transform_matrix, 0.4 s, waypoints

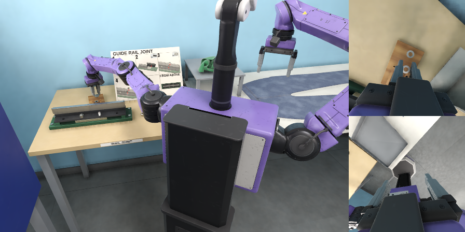R 336 -125 1169, 0 0 -100, 0 -100 0, 94. L 371 832 850, 11 18 -98, 86 -51 0, 22. Base. Camera -576 -134 1527, 75 35 -56, 42 -91 -1
right matrix: 1.000 0.000 0.000 0.336 0.000 -1.000 0.000 -0.125 0.000 0.000 -1.000 1.169; gripper: 0.094
left matrix: 0.503 0.857 0.110 0.371 0.839 -0.515 0.178 0.832 0.209 0.002 -0.978 0.850; gripper: 0.022
base: 0.000 0.000 0.000

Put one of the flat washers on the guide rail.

left matrix: 0.660 0.738 0.141 0.309 0.722 -0.675 0.155 0.766 0.210 -0.001 -0.978 0.893; gripper: 0.000
